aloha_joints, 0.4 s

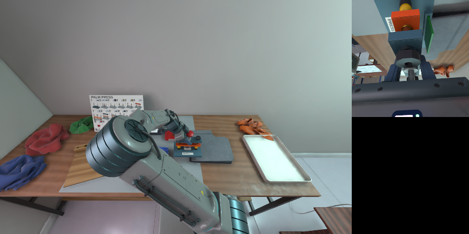R joints -79 44 -67 119 7 51 100, 439 72 977, 0 -57 -82, 100 0 0, 36. Torso joints 535. Base. Head 0 42. Camera 10 151 1554, 74 0 -67, 0 -100 0
[-1.372, 0.763, -1.163, 2.085, 0.130, 0.895, 1.753, 0.33, 0.535, 0.000, 0.000, 0.000, 0.002, 0.734]

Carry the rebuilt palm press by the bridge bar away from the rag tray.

[-1.225, 0.775, -1.149, 2.013, 0.115, 0.875, 1.676, 0.00, 0.536, 0.000, 0.000, 0.000, 0.003, 0.734]
